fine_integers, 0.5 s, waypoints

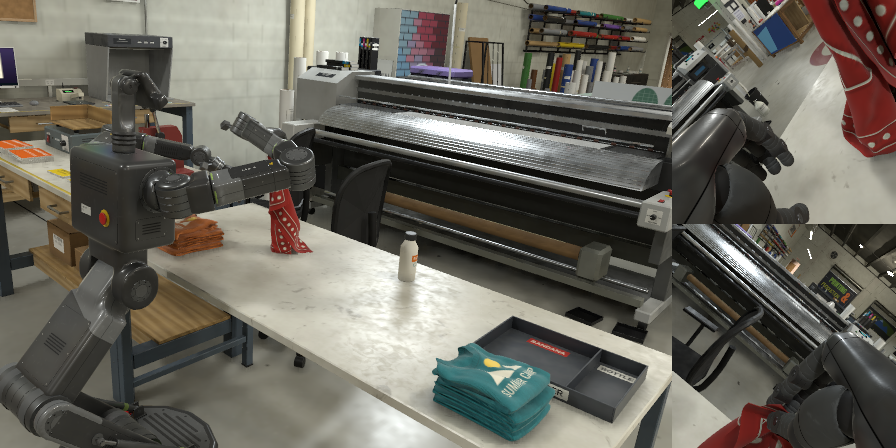R 540 -51 361, 49 9 -87, 85 16 49, 0, tips 13 37 125, 21 51 126, 3 52 126, -13 47 122, -28 49 109. L 571 131 163, 24 -26 -94, -64 68 -35, 36, tips 15 -21 124, 21 -72 126, 4 -73 125, -12 -73 122, -28 -75 109. Base. Camera -858 -1490 778, 73 60 -31, 65 -76 6
54018,-5088,36071,17562,21258,5616,0,1330,3681,12489,2077,5082,12577,274,5152,12642,-1287,4680,12210,-2783,4926,10930,57104,13053,16283,-10982,27629,-4978,3624,1513,-2135,12443,2087,-7244,12565,381,-7276,12541,-1248,-7285,12177,-2793,-7507,10905,0,0,0

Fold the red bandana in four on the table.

49041,-6178,30686,17869,22028,4731,0,1887,6866,11036,1925,3285,11749,441,4217,12090,-1277,4640,12193,-2769,5004,10928,58387,13037,16324,-11794,27415,-4545,3680,1482,-2065,12457,2082,-7227,12593,383,-7292,12546,-1245,-7290,12173,-2791,-7524,10905,11,-6,-4
